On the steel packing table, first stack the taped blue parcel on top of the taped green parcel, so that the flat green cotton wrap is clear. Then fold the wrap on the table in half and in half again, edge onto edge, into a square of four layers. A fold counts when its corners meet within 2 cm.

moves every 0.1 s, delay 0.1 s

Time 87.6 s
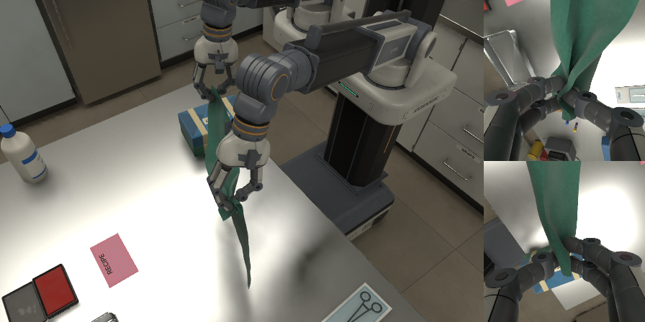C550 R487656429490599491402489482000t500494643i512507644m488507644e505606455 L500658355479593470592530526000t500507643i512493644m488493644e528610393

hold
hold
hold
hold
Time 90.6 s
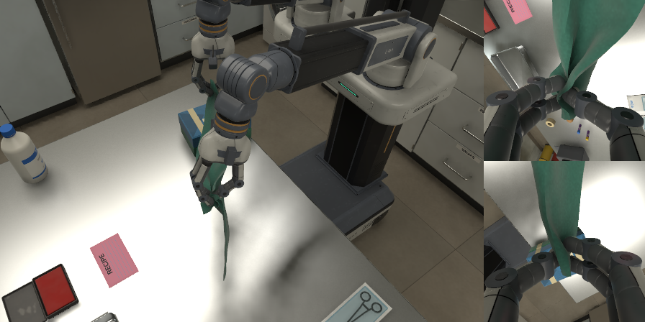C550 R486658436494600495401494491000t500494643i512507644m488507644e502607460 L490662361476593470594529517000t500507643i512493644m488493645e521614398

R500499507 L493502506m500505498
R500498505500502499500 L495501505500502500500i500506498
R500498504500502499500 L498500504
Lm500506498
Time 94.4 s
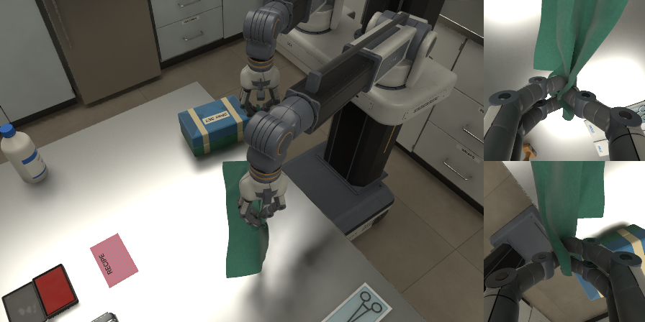C550 R515681440500600500400500495000t500494643i512507644m488507644e524627463 L515687364498600497598503517000t500506644i512493645m488493645e531630387

R513510500 L513510500503500498500
R511510501 L513510501
R510509501 L512509501i500507497
R510508501 L510509502
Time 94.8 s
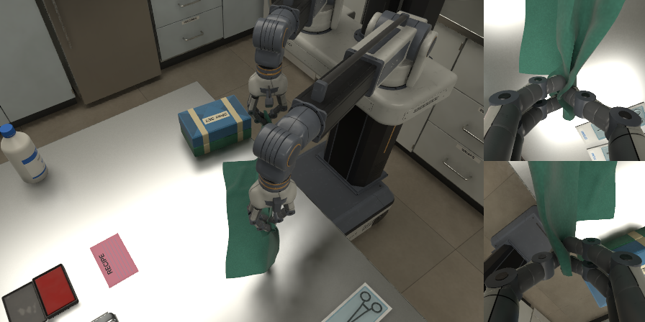C550 R520686440500600500400500495000t500494643i512507644m488507644e528631463 L521691364500600500599500517000t500506644i512493645m488493645e534634385

R509507501 L508508501
R507506501 L507506501
R506505501 L506504501
L504501501
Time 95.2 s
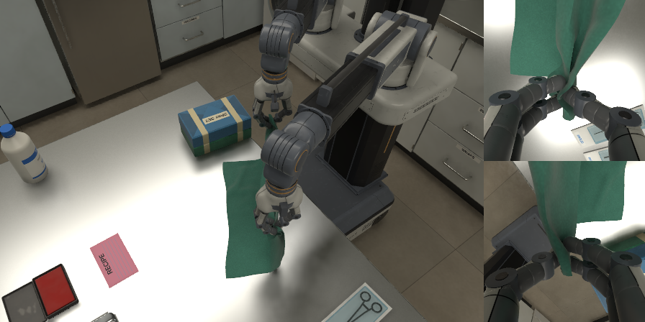C550 R523689440500600500400500495000t500494643i512507644m488507644e531634463 L524695364500600500599500517000t500506644i512493645m488493645e537638386

R502500501
hold
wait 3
R503501501 L503499501
R505503501 L506500501
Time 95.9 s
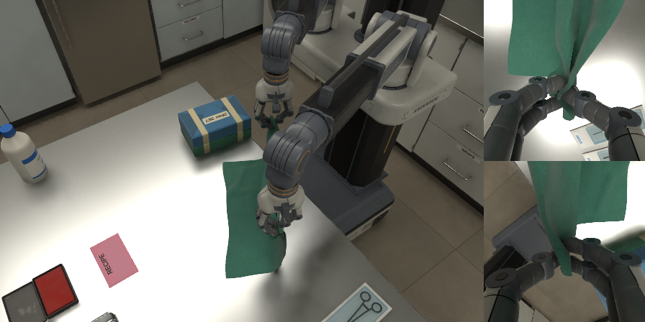C550 R524690440500600500400500495000t500494643i512507644m488507644e531635463 L524695364500600500599500517000t500506644i512493645m488493645e538638386

R507505501 L508502501500499500500
R508506500 L508503501
R508507500 L508504501
R508508500500499501500 L509505501
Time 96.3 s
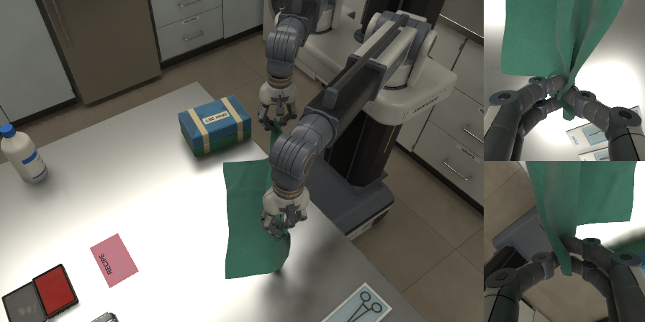C550 R526693439500600500400500495000t500494643i512507644m488507644e533637463 L527697364500600500598500518000t500506644i512493645m488493645e541639386

R508509500 L510506501
R508510500 L510506501500499500500
R507511499 L510506500
R507512499 L510507500
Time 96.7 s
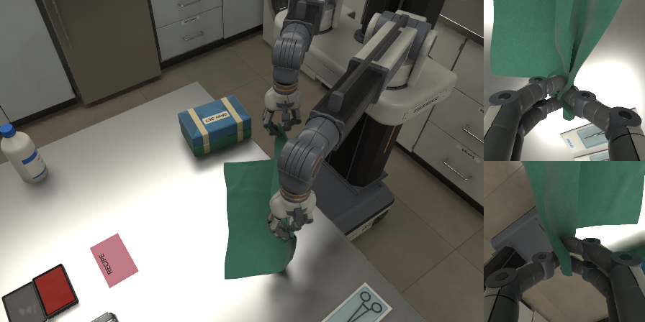C550 R529697439499600500400499494000t500494643i512507644m488507644e536640463 L531700364500600500598500519000t500506644i512493645m488493645e544642386

R507513500 L511509500500499499500
R507513500500499500500 L512511500
R505513500 L511512500
R503514501 L508513501499499500500
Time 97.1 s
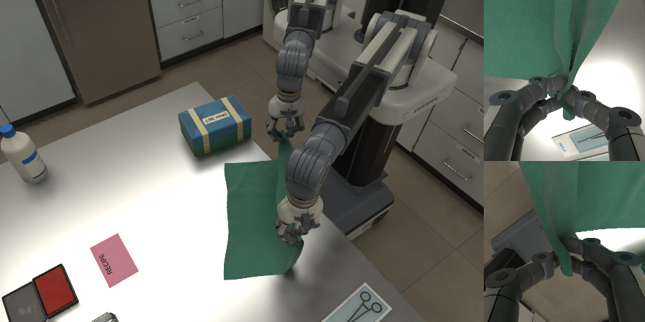C550 R532703438499600501400499493000t500494643i512507644m488507644e539645463 L536704364501600501598499520000t500506644i512493645m488493645e547645386

R498515502 L503512501
R494515501500499500500 L499512502
R490514501 L494513501
R489512500 L491514501500499500500
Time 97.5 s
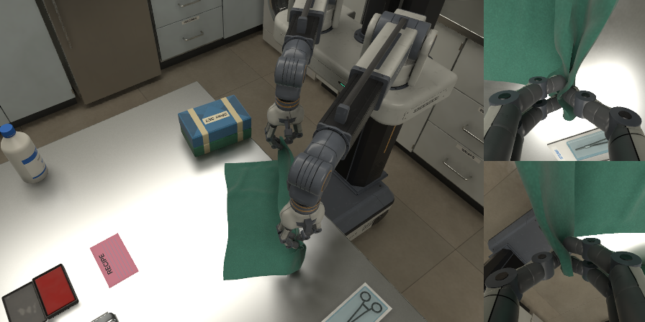C550 R531709438499600501400500492000t500494643i512507644m488507644e538650463 L536710364501600500598499520000t500506644i512493645m488493645e549650386

R488511501 L490512500
R488510501500499500500 L490510499
R487509500 L489508499
R486508500 L487507500500499500500
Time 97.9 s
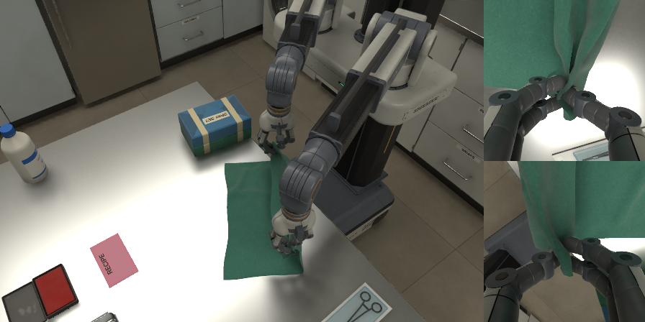C550 R526714438500600501400500491000t500494643i512507644m488507644e534654462 L532716363501600500598499521000t500506644i512493645m488493645e545655386

R485507500 L486506500
R485506501 L486505500
R486505501500499500500 L487504500
R487505501 L487504500500499501500
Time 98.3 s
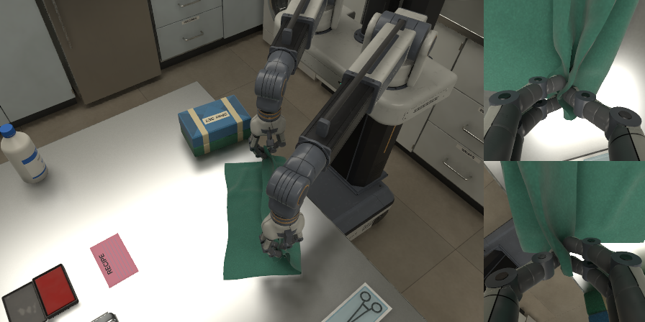C550 R520718438500600501400500491000t500494643i512507644m488507644e529657461 L527719363501600500597499522000t500506644i512493645m488493645e540658385

R489504500 L488503500
R490504500 L490503500
R491503500 L492502500
R492503500 L493502500500499500500
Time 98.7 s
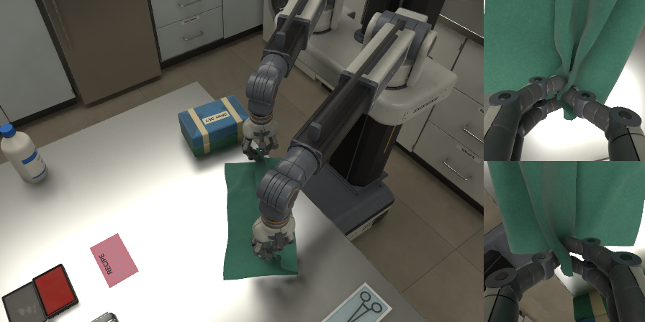C550 R515720438500600501400500490000t500494643i512507644m488507644e525659461 L522721362500600500597500523000t500506644i512493645m488493645e536659384

R493501500500499501500 L493501500
R494501501 L493500500
L496499501
R499499501
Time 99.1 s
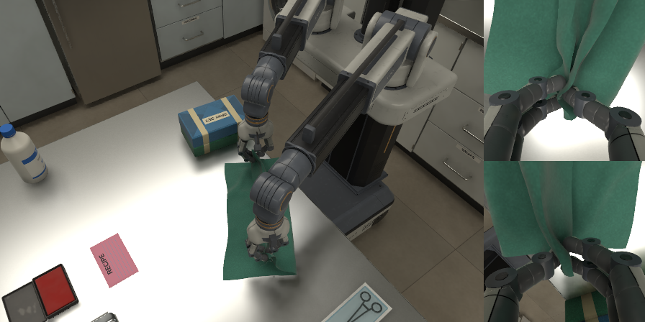C550 R512721437499600501401499490000t500494643i512507644m488507644e523660460 L519722362500600500597500524000t500506644i512493645m488493645e533660383

hold
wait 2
R501500500 L499499500
R501502499499501499500 L497500499499501500500
R500503498 L495502498
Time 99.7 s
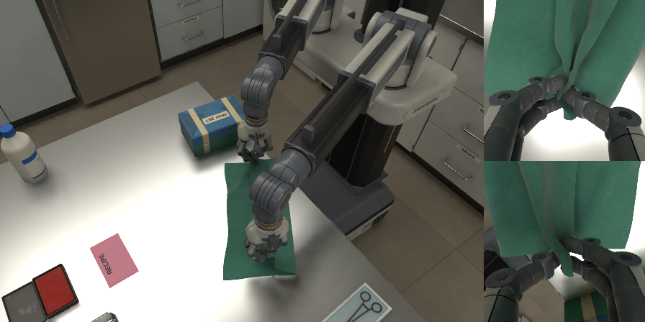C550 R512721437499600501401499490000t500494643i512507644m488507644e523660460 L519722362500600500597500524000t500506644i512493645m488493645e533660383

R500504498 L495504498500502500500
R500505499500501500500 L496505498
R500507499500502500500 L498506499500502500500
R500507500 L499506500
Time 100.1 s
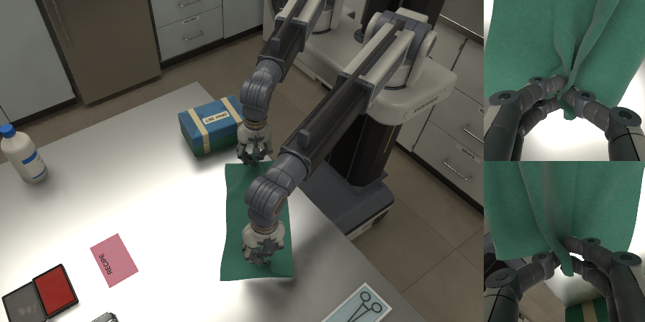C550 R512724436500600501400500491000t500494643i512507644m488507644e522662459 L517724361500600500598499522000t500506644i512493645m488493645e531662382

R500507501499501500500 L500506500499501500500
R500505501499501500500 L500505500499501500500
R500504501 L501504500
L501502500500501500500
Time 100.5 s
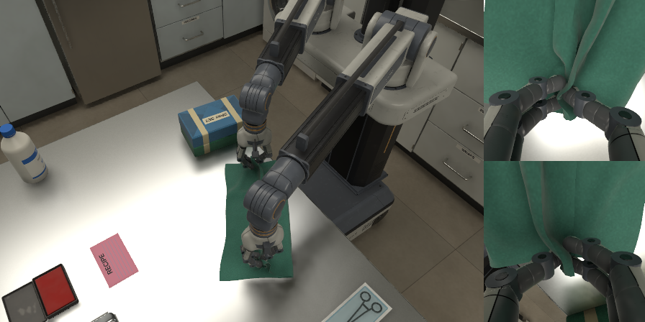C550 R512727436500600500400500493000t500494643i512507644m488507644e522665459 L516727360501600499598500520000t500506644i512493645m488493645e531665382

R501500501
L500499501
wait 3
R500500501 L501500501
hold
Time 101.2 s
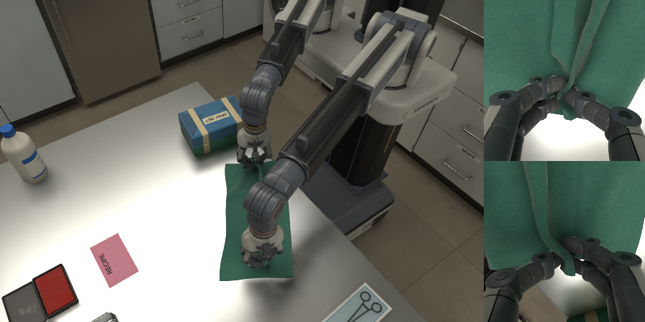C550 R512727436500600500400500493000t500494643i512507644m488507644e522665459 L516728360501600500598499519000t500506644i512493645m488493645e531666382

R500501501 L500501501
R501501501 L500501501
R501501501 L500501501
R501501501
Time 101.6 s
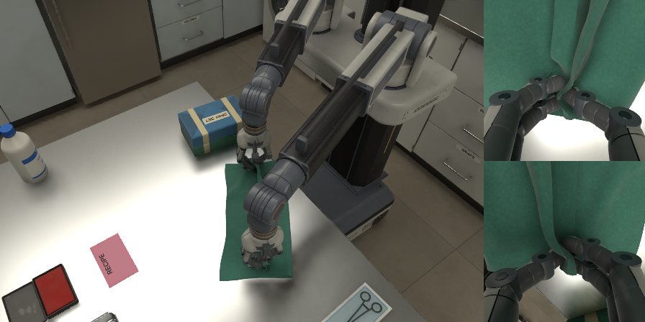C550 R512728436500600500400500493000t500494643i512507644m488507644e522666459 L516728360501600500598500519000t500506644i512494645m488493645e531666382

R500501501
L500501501
R500501501
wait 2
Rm500495499
R498500500t500503499i500498500m500497500 L499501501t500495497i500504498m500504498
R497500500t500495501i500505501m500504501 L497501500t500503500i500497500m500498500
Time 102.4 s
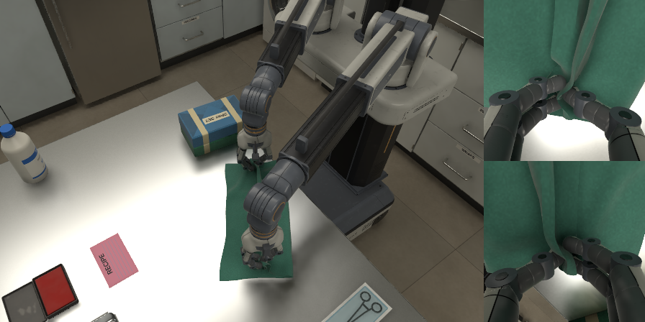C550 R512729436500600500400500493000t500494643i512507644m488507644e522666459 L516728360500600500598500519000t500506644i512494645m488493645e531666382

R495501500t500490503i500509502m500509502 L495501500t500510501i500490501m500491501
R495501501t500490503i500509502 L495500500t500509502i500492502m500492502
R495500501t500484503i500515503m500516503 L495500500t500515502i500485502m500484502
R495501501t500487502i500511502m500513502 L495500500t500511502m500488502
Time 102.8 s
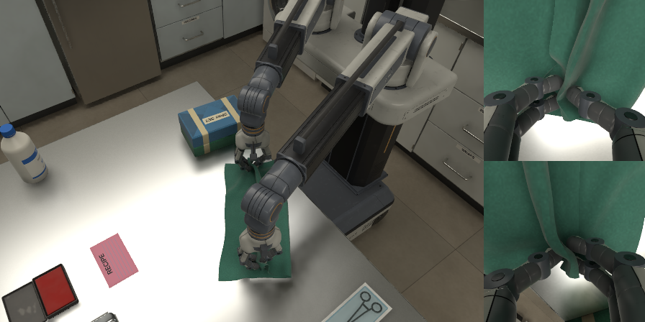C550 R511728436500600500400500493005t500489644i512511645m488510645e520666459 L515729360501600500598500520006t500512644i512489645m488490645e529666381

R495501500t500481501i500517501m500519501 L495501500t500517501i500482501m500481501
R495501500t500487501i500512501m500513501 L495501500t500512501i500487501m500487501
R495501500t500482500i500518500m500519500 L494501499t500517500i500482500m500481500
R494501501t500486500i500515500m500515500 L494501499t500513500i500485500m500485500
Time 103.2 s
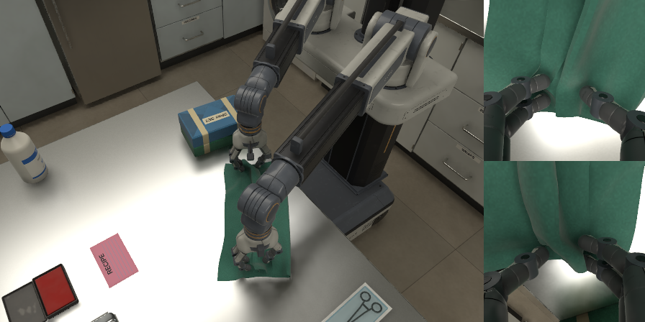C550 R509728435500600500400500493034t500473645i512524646m488525646e519666459 L513728359501600499598500520034t500526645i512476646m488476646e528666381

R494501501t500485500i500517500m500517500 L494501500t500515500i500483500m500483500
R495501501t500486499i500517499m500517499 L495501500t500514499i500484499m500483499
R495501501m500513500 L495501500i500487500
R495501501t500493499i500508499 L495501500
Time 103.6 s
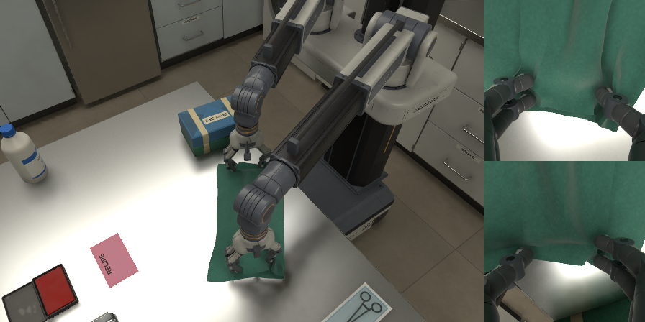C550 R507728435500600500400500493067t500457645i512540646m488541646e517666459 L511728359500600500598500519066t500543645i512459646m488460646e526666380

R495500501t500503501i500497501m500497501 L495500500t500497501i500503501m500503501
R495500500500501499500t500511501i500491501m500491501 L495500500t500490501i500509501m500509502
Rt500516500i500487500m500487500 Lt500485500i500513500m500514501
Rt500515499i500487500m500487500 Lt500485499i500513500m500513500
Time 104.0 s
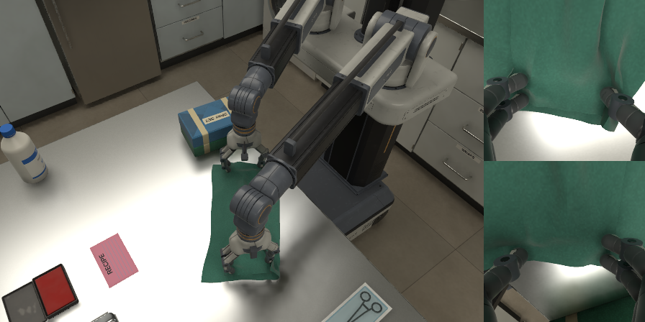C550 R505728435500600500400500493072t500455645i512544646m488544646e516666458 L509728359500600500598500519071t500544645i512456646m488456646e524666380

Rt500512499i500489500m500489500 Lt500488498i500511499m500511499
Ri500492500m500492500 Lt500493499i500508500m500508500
Rm500494500 Lm500506500
Ri500496500 Lt500499501
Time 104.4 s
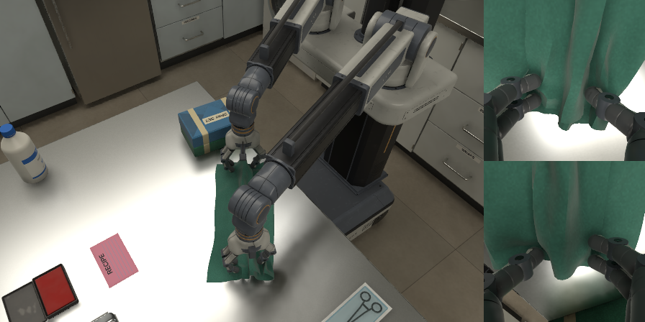C550 R504728435500600500400500494043t500471644i512531646m488531646e515666458 L509729359500600499598500519043t500529644i512469645m488469645e524666380

Rt500500501
Rm500499501 Li500501501m500501501
hold
Ri500500501 Lt500501501
R501499501 L501499501
R501497501 L501496501i500501500
